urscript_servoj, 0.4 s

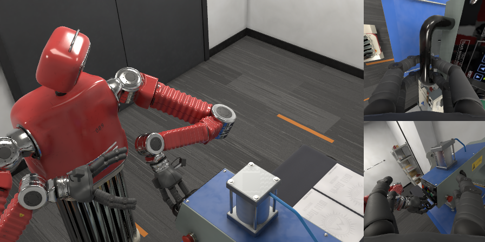R joints 46 47 -20 141 76 -54 128, 410 -66 1436, 48 87 -15, 78 -50 -37, 126, tips 18 -74 147, 18 74 147, -18 74 147, -18 -74 147. L joints 61 36 -70 140 -138 110 85, 407 113 1156, 53 0 -85, 85 0 53, 0, tips 19 9 147, 18 -6 145, -18 -6 145, -18 9 146. Torso joints 630. Camera 1141 -481 2280, -59 51 -63, 70 71 -8
servoj([0.8032, 0.8287, -0.3497, 2.4650, 1.3185, -0.9363, 2.2325]) # right
rq_move(0) # right
set_thumb([0.018, -0.074, 0.147]) # right
set_index([0.018, 0.074, 0.147]) # right
set_middle([-0.018, 0.074, 0.147]) # right
set_ring([-0.018, -0.074, 0.147]) # right
servoj([1.0617, 0.6274, -1.2162, 2.4397, -2.4109, 1.9134, 1.4911]) # left
rq_move(255) # left
set_thumb([0.019, 0.009, 0.147]) # left
set_index([0.018, -0.006, 0.145]) # left
set_middle([-0.018, -0.006, 0.145]) # left
set_ring([-0.018, 0.009, 0.146]) # left
set_torso([0.630])

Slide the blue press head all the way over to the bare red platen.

servoj([0.7979, 0.8302, -0.3486, 2.4670, 1.3173, -0.9337, 2.2307]) # right
servoj([1.2158, 0.6155, -1.2312, 2.4819, -2.1693, 1.9487, 1.6227]) # left
rq_move(177) # left
set_thumb([0.019, 0.031, 0.146]) # left
set_index([0.018, -0.026, 0.146]) # left
set_middle([-0.018, -0.026, 0.146]) # left
set_ring([-0.018, 0.031, 0.146]) # left
set_torso([0.631])
